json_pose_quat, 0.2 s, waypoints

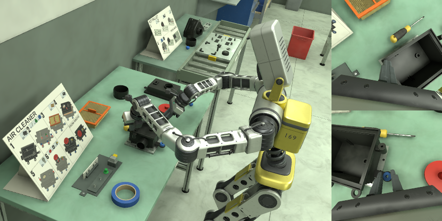R 522 -26 45, 51 23 -83, 41 -91 0, 22. L 604 188 100, 30 -29 -91, -71 -70 -1, 0. Base. Camera 100 1364 1075, 24 -79 -56, -93 -36 11
{"right": {"position": [0.522, -0.026, 0.045], "rotation": [0.060, -0.935, -0.203, -0.286], "gripper": 0.022}, "left": {"position": [0.604, 0.188, 0.100], "rotation": [0.079, 0.900, -0.380, 0.197], "gripper": 0.000}, "base": [0.000, 0.000, 0.000]}

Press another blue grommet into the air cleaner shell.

{"right": {"position": [0.523, -0.025, 0.045], "rotation": [0.061, -0.935, -0.203, -0.285], "gripper": 0.011}, "left": {"position": [0.604, 0.188, 0.091], "rotation": [0.079, 0.902, -0.379, 0.191]}}
